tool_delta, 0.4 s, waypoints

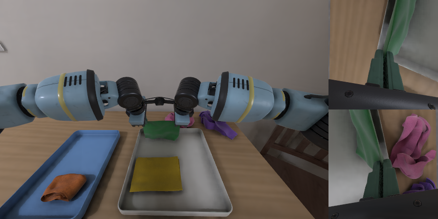R 58 314 399, -6 88 47, 1 -47 88, 3. L -90 314 400, 8 88 47, -1 47 -88, 3. Base. Head 0 32. Camera 1200, 0 53 85, 100 0 0

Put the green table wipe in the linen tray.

R500422509496500500499 L498577509504500500497 B500500500
